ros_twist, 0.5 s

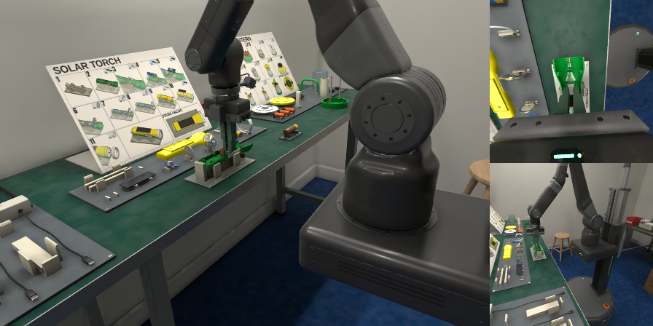R 459 -86 56, 1 0 -100, -100 7 -1, 6. Base. Camera -31 561 370, 52 -75 -41, -83 -55 -5

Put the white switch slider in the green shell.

twist: {linear: {x: 0.001, y: 0.000, z: -0.016}, angular: {x: 0.00, y: 0.00, z: 0.00}}
gripper: {position: 0.004}
cmd_vel: {linear: {x: 0.000, y: 0.000}, angular: {z: 0.000}}
